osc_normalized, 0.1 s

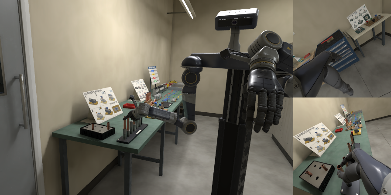R 286 -564 164, 35 -73 -59, -90 -43 0, 4, tips 15 32 124, 16 58 126, 7 45 63, -10 42 56, -22 42 51. L 516 269 416, 13 -5 -99, -89 -45 -9, 96, tips 15 12 123, 21 -106 124, 4 -106 125, -13 -107 122, -28 -104 102. Base. Camera 1027 432 561, -67 -72 -20, -73 68 3

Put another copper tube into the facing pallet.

[0.004, 0.002, -0.035, 0.000, 0.000, 0.000, 1.00, 0.000, 0.000, 0.000, 0.000, 0.000, 0.000, 0.000, 0.000, 0.000, 0.000, 0.000, 0.000, 0.000, 0.000, 0.000, 0.000, 0.000, 0.000, 0.000, 0.000, 0.000, -1.00, 0.000, 0.000, 0.000, 0.000, 0.000, 0.000, 0.000, 0.000, 0.000, 0.000, 0.000, 0.000, 0.000, 0.000, 0.000, 0.000, 0.000, 0.000]
